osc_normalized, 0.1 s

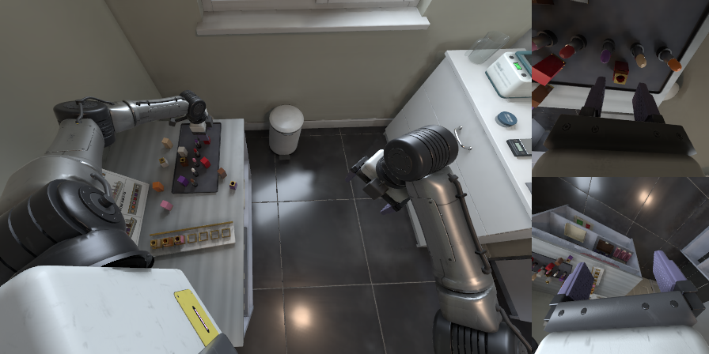R 493 18 382, 0 0 -100, 0 -100 0, 94. L 354 626 77, 0 -1 -100, 67 74 0, 44. Base. Camera 198 45 857, 26 30 -92, 76 -65 0

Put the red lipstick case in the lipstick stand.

[0.000, 0.000, 0.000, 0.000, 0.000, 0.000, -1.00, 0.004, -0.001, -0.058, 0.000, 0.000, 0.000, 0.06, 0.000, 0.000, 0.000]
